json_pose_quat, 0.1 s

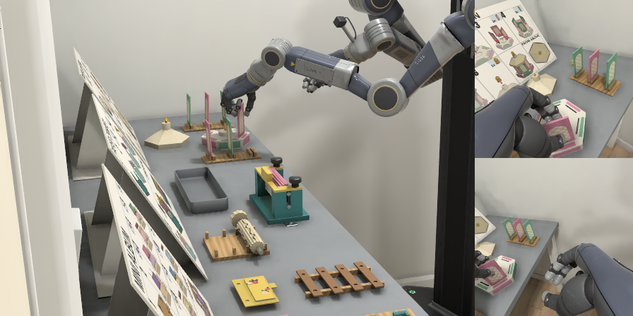R 262 -241 149, 67 -11 -74, -21 -98 -4, 16, tips 15 31 124, 24 62 125, 6 62 125, -10 40 66, -21 39 60. L 449 -307 96, -22 -32 -92, -72 69 -7, 16, tips 15 -31 125, 23 -63 126, 7 -62 125, -10 -40 66, -21 -39 59. Base. Camera 1459 1535 630, -45 -84 -30, -87 48 -4
{"right": {"position": [0.262, -0.241, 0.149], "rotation": [0.021, 0.926, -0.104, 0.363], "gripper": 0.016, "thumb": [0.015, 0.031, 0.124], "index": [0.024, 0.062, 0.125], "middle": [0.006, 0.062, 0.125], "ring": [-0.010, 0.040, 0.066], "little": [-0.021, 0.039, 0.060]}, "left": {"position": [0.449, -0.307, 0.096], "rotation": [0.165, 0.380, -0.904, 0.105], "gripper": 0.016, "thumb": [0.015, -0.031, 0.125], "index": [0.023, -0.063, 0.126], "middle": [0.007, -0.062, 0.125], "ring": [-0.010, -0.040, 0.066], "little": [-0.021, -0.039, 0.059]}, "base": [0.000, 0.000, 0.000]}

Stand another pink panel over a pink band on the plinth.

{"right": {"thumb": [0.015, 0.031, 0.125], "ring": [-0.010, 0.040, 0.065], "little": [-0.022, 0.039, 0.060]}, "left": {"position": [0.451, -0.309, 0.098], "index": [0.024, -0.063, 0.126], "middle": [0.007, -0.063, 0.125]}}
